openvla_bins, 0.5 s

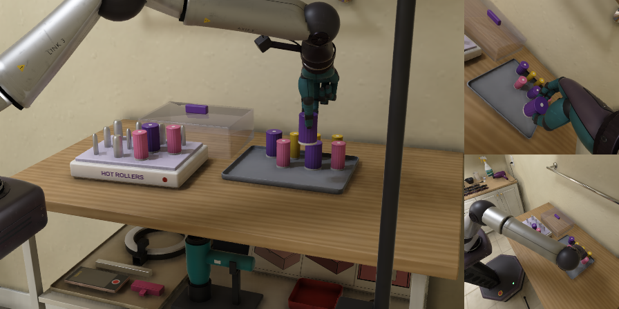R 160 -75 1208, 2 94 34, 17 -34 93, 30, tips 15 23 124, 24 69 125, 6 68 125, -10 42 56, -22 42 51. Base. Camera 488, -2 -94 -34

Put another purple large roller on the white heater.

54 97 128 127 96 118 42 128 128 128 127 127 128 128 128 128 128 128 128 128 128 128 128 128 128
